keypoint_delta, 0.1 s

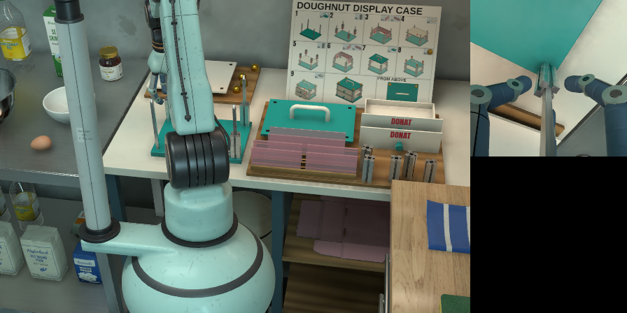R -222 992 1562, -2 100 -1, -98 -2 19, 44, tips 0 -31 146, 26 15 146, -26 15 146. Base. Camera 1088, -2 61 79, 100 3 0

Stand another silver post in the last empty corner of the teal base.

R500480500504500499496500501t500501500i500500500m500500500 B500500500
